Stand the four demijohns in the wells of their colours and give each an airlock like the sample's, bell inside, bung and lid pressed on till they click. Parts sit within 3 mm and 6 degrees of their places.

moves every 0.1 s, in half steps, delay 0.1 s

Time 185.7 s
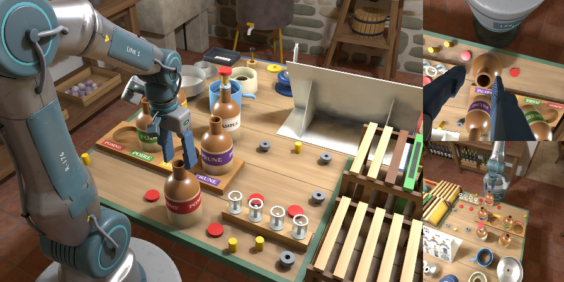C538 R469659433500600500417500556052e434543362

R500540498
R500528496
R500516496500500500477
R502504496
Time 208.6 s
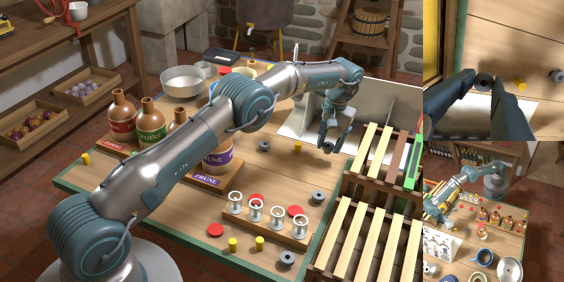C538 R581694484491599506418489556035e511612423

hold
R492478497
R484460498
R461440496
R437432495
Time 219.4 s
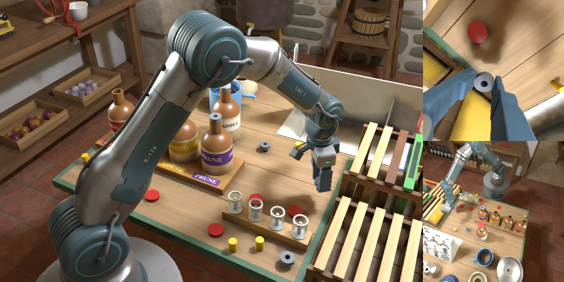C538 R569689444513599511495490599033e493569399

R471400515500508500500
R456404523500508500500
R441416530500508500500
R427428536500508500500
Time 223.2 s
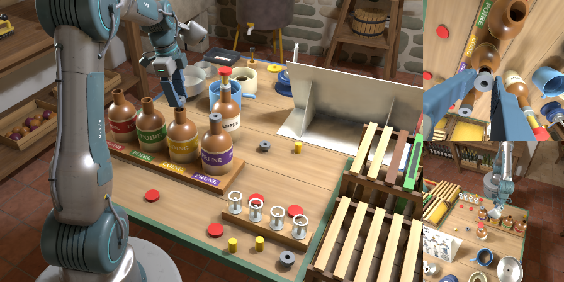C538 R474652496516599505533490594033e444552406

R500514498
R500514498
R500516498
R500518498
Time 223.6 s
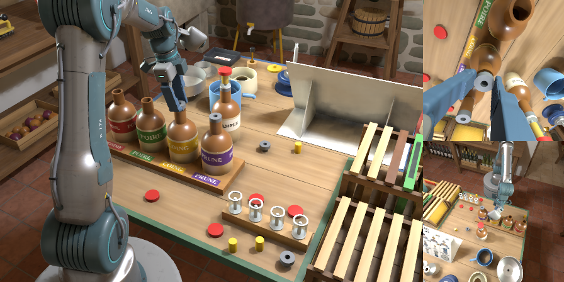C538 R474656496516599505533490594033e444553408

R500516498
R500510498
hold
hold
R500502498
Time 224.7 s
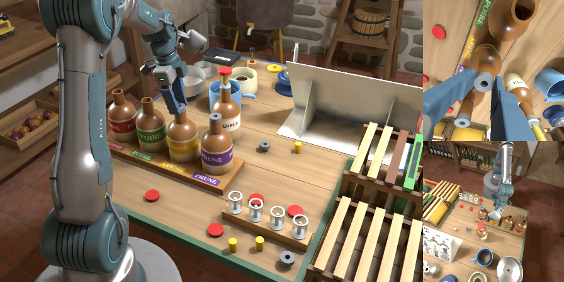C538 R473658496516598505533489594033e444553408

hold
hold
R498496498
R498480500
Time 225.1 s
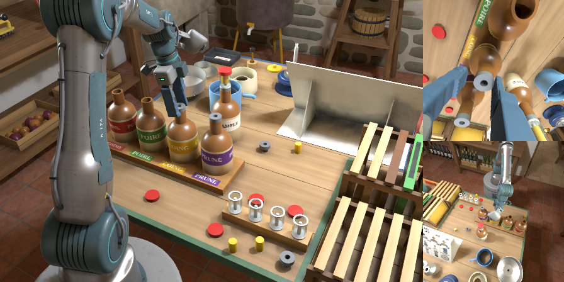C538 R474658496516599505533490594048e444553409

R502460500
R508444485500508500500
R520440466500518500500
R536456440502524502500
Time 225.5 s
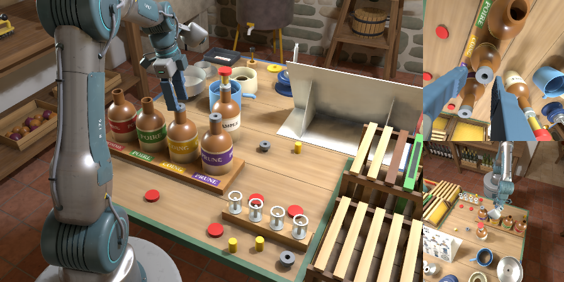C538 R474651495516599505535490593048e444552406

R550482418502528502500
R556504407500532502500
R557516409500534502500
R555524410500534502500
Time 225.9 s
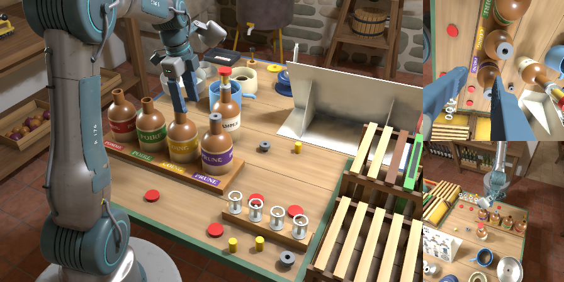C538 R484646480516599503554489584048e445548394

R554526408500536502500
R555524410500536500500
R553524412500536500500
R553524414500536500500
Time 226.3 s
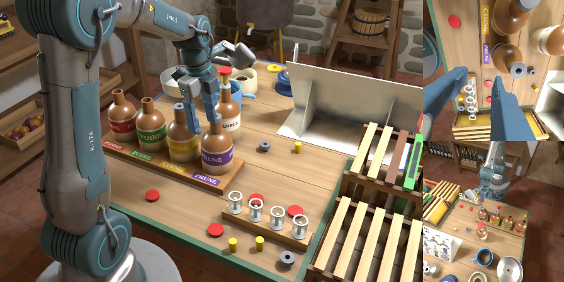C538 R495651463514599501572489569048e446546385

R553524414502536500500
R551524414502536500500
R551524414502538500500
R551524416500538500500
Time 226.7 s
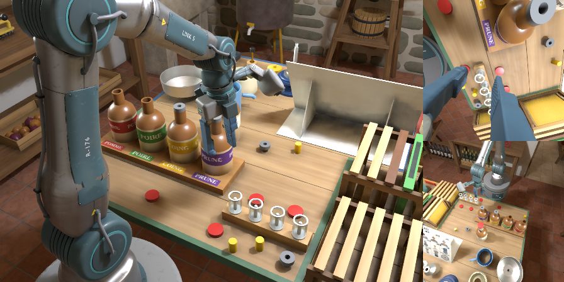C538 R507657444513599499588489547048e448545380

R551524416500536500500
R551524416502536500500
R551524414502536500500
R553526412502536498500
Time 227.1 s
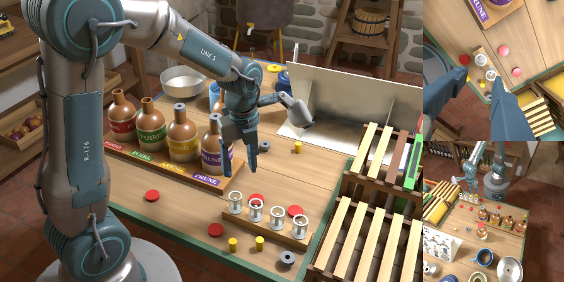C538 R520663424510599498598490517048e451545377

R555528412500536498500
R555530412500536498500
R553536414502536498500
R550548418502534498500
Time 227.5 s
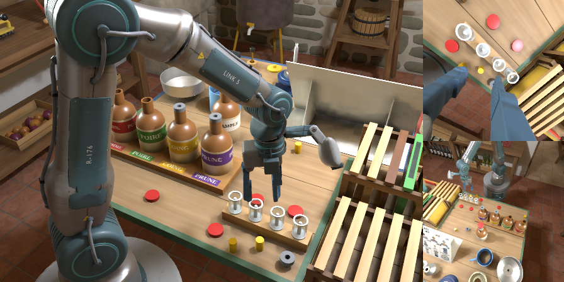C538 R532670405509600497599490490048e458546376

R544562427500532498500
R536576442500530498500
R526582459500528496500
R514570476500520496500
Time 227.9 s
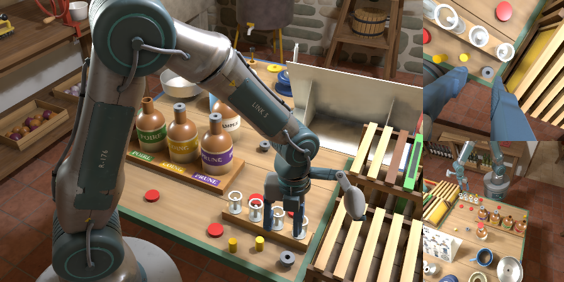C538 R541681391509600496594491468048e472550375

R505550489500514498500
R500526496
hold
hold
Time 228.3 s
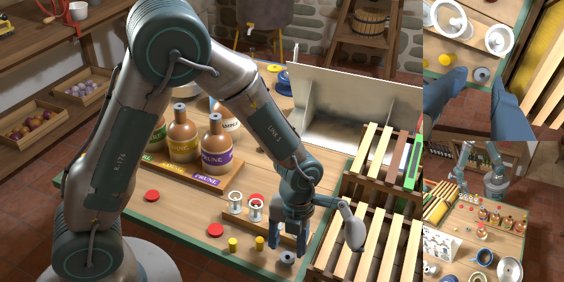C538 R544695387509599495589490455048e481555376

hold
R496510498
R494522497
R496532496
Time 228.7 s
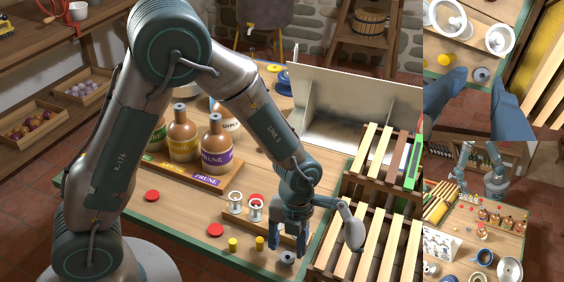C538 R543696387509599495589490455048e482555376

R498534498
R498528498
R496518498500500500479
hold
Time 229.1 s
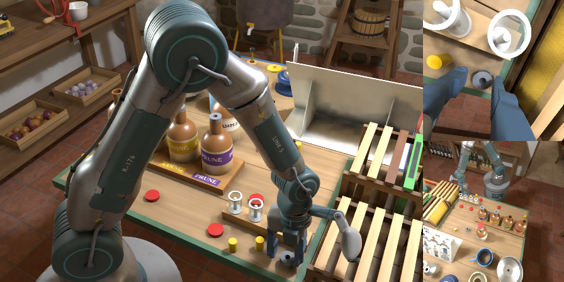C538 R543703386509599495589490455048e487558378

R494500501
hold
R498498500502500498488
hold
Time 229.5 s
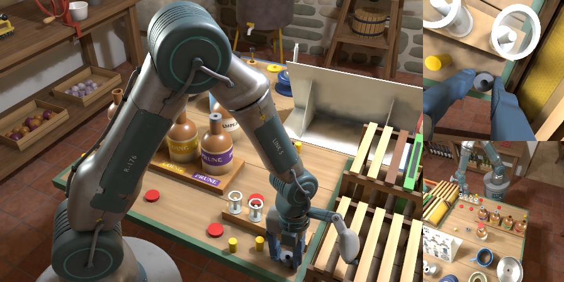C538 R542704387509599495589490455035e488559378

R498488498500500500500
R498470498
R498454500
R498448498
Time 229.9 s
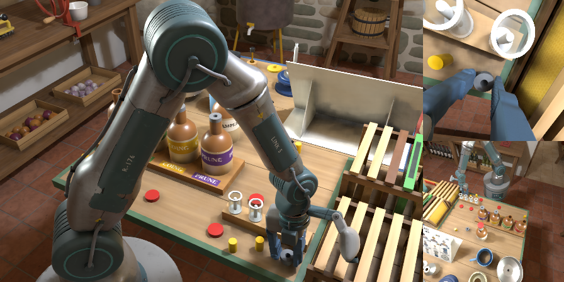C538 R542702387510599495589489455034e486557377

R498458498
R498478498
hold
hold
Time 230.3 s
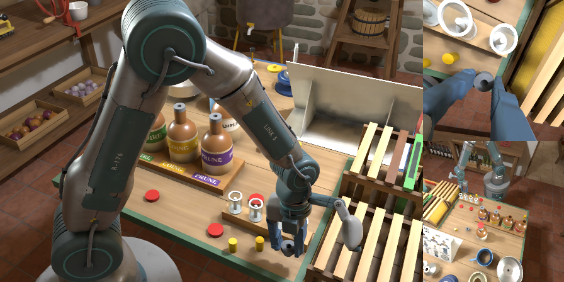C538 R542694387510599495589489455034e480554376

hold
R494480505500494500500
R489460513500488500500
R476444535500480500500
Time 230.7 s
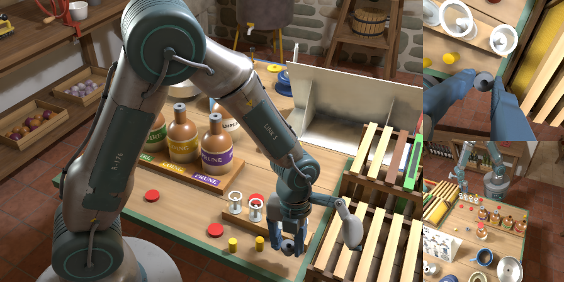C538 R542692387509599495590490457034e479553376

R460438557500474500500
R447442572500470500500
R442450579502468502500
R441458583502466502500
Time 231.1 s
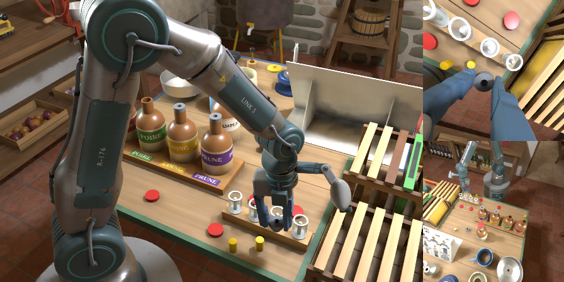C538 R534680398511599496596488474034e465548376

R439464585502464502500
R437466587502462502500
R437466585502462502500
R437466583502464502500
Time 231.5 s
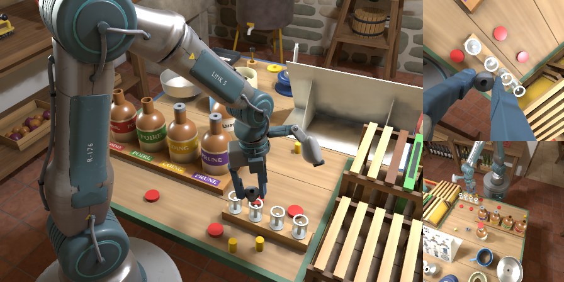C538 R522672417511599499599489500034e454546378

R439468583502462502500
R441468583502462502500
R440468581502462502500
R440468579502462502500
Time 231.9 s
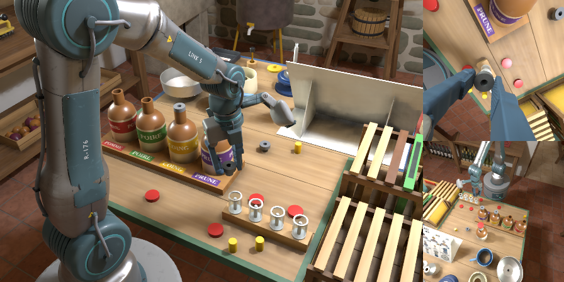C538 R509665435511599502595489528034e448545378

R438468579502464502500
R438468581502464502500
R438468579502462502500
R438468579502462502500
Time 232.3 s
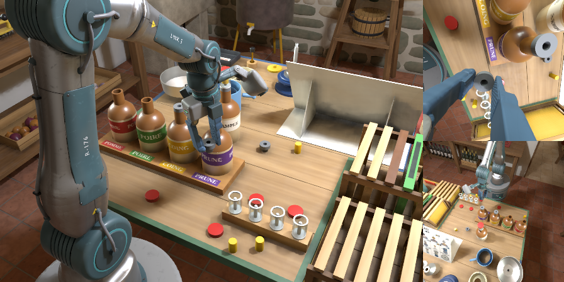C538 R496659453510599505584489553034e445545381

R438468579502462502500
R438468581500462502500
R436468581500464502500
R434468581502464502500
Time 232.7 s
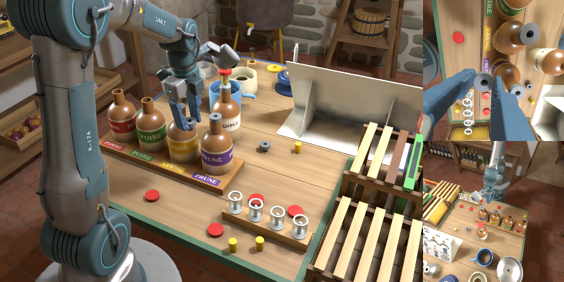C538 R482652470508599507565489575034e444546386

R432466582502462502500
R433466584502462502500
R433468586500464502500
R431472584500466502500
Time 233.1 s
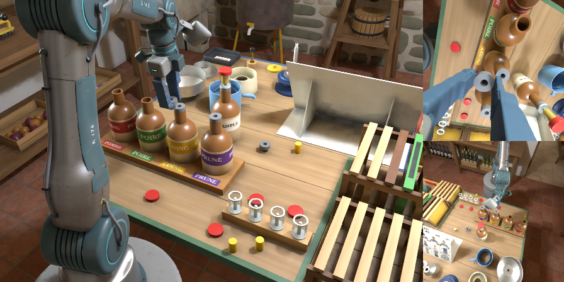C538 R468645488506599509542489590034e443548395

R431480584502468502500
R436496579502470502500
R445514568502472502500
R463532544502480502500
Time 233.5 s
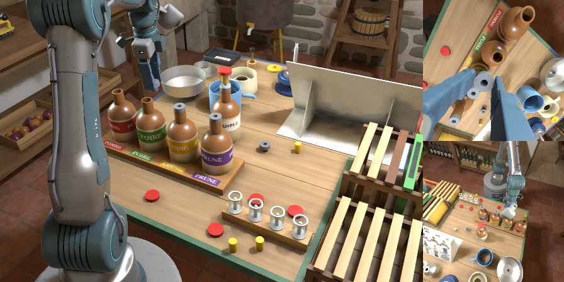C538 R455641504503599510522490597034e440553408

R482536520502486502500
R494522505
R500506500
hold
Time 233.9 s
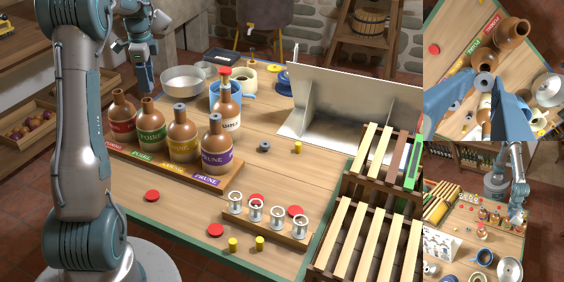C538 R448648513501599510507490599034e439556414

hold
hold
R494510497
R487522495
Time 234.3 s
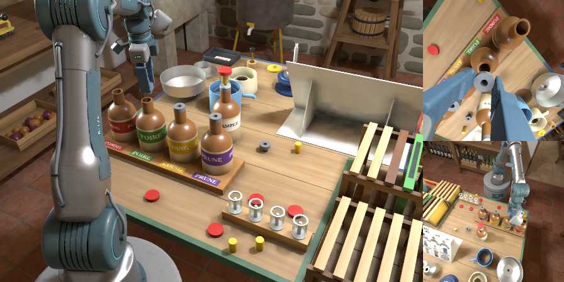C538 R448648513501599511508489599034e439556415

R488526497
R492522497
R496518496500498500500
R498514498
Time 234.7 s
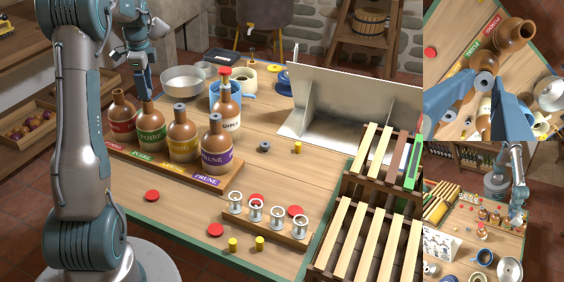C538 R446654512501599510508490599034e439557416

R500514498
R500516498
R500518498
R500516498
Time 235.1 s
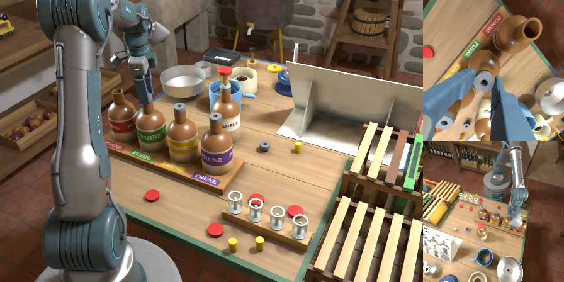C538 R446658512501599510507490599034e439558417

R500510496
hold
hold
R500502498
R500494498
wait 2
R500496498
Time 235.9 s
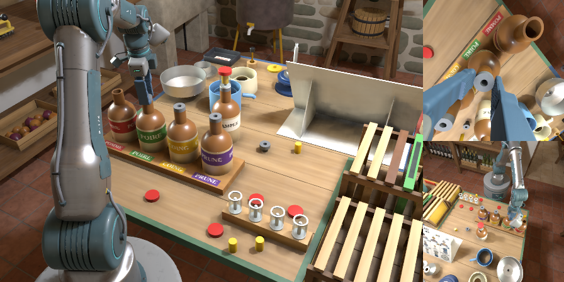C538 R446658512501599511507489599034e439558417

R500498498500500500515
R500498498500500500513
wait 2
R502496496
R502480498
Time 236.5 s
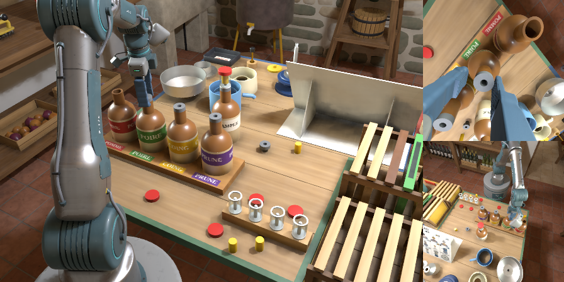C538 R446658512501599511507489599048e439558417

R504460500
R517440494
R537436486
R566452475
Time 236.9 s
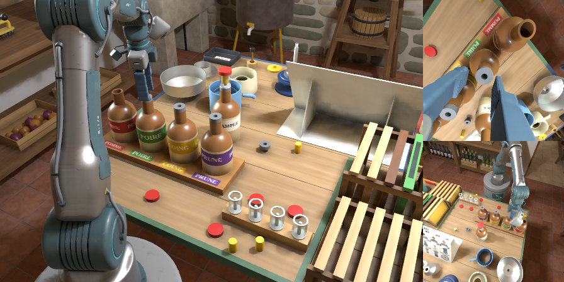C538 R447651512501599511507489599048e439556415

R591474466
R603492463
R603504463
R601512467
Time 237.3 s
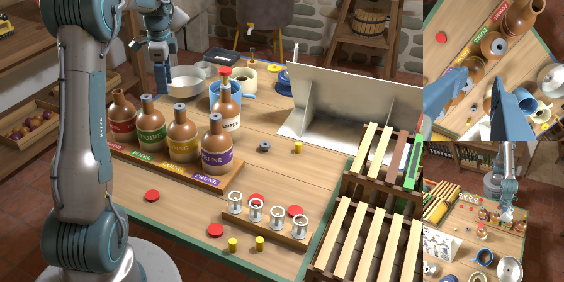C538 R462644507500599511507489599048e445554409

R603512471
R604514479
R605514485
R606514493
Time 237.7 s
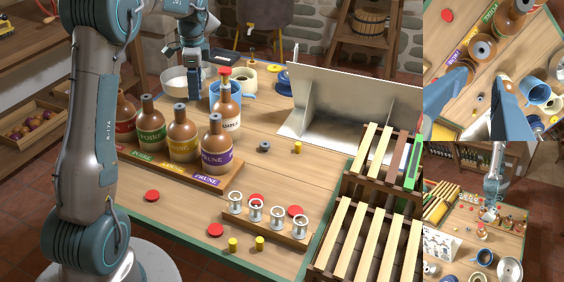C538 R488647500500599511507489599048e453555409

R607512501
R606514509
R604518513
R598528516
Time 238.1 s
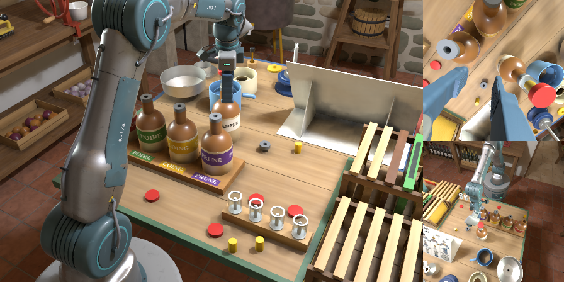C538 R508650500500599510507490599048e464561415

R592542514
R578562514
R562580511
R541592508
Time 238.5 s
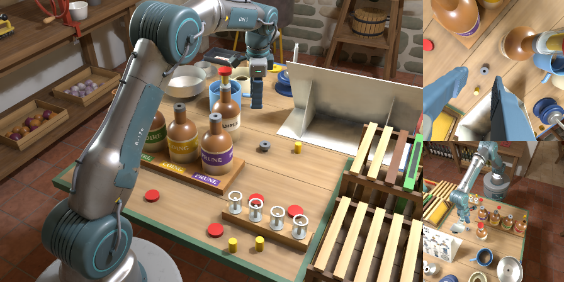C538 R532661504500600510507490599048e477572423

R523600504
R508600501
R500596498
R495580494
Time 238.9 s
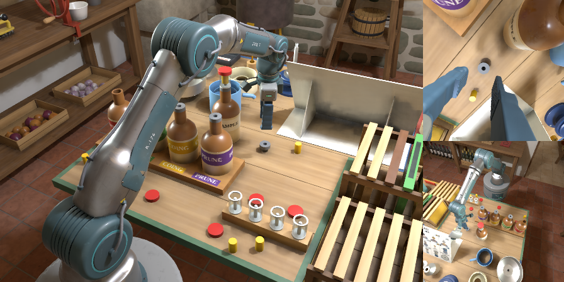C538 R539682505501599511507489599048e484582428

R498554498
R498522498
hold
hold
